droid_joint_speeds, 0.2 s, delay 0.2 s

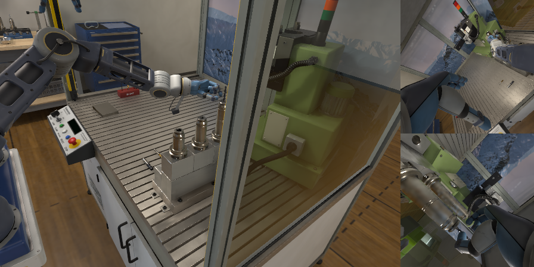R joints -45 64 -49 76 -93 28 62, 926 -64 394, 43 -90 -11, 90 43 0, 12, tips 15 22 90, 14 56 92, 5 37 62, -9 34 55. L joints 3 -17 -20 103 10 59 -27, 528 258 638, 0 0 -100, -100 0 0, 81, tips 13 10 103, 18 -89 104, 3 -89 105, -11 -90 102. Torso joints 730. Camera 352 -660 755, 54 65 -54, 80 -60 7

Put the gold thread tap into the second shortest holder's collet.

[-0.06, -0.26, 0.50, -0.15, 0.83, 0.31, -0.60, 0.84, 0.000, 0.000, 0.000, 0.000, 0.000, 0.000, 0.000, 0.000, 0.000, 0.000, 0.000, 0.000, 0.00, 0.00, 0.00, 0.00, 0.00, 0.00, 0.00, 0.00, 0.000, 0.000, 0.000, 0.000, 0.000, 0.000, 0.000, 0.000, 0.000, 0.000, 0.000, 0.000, 0.000]
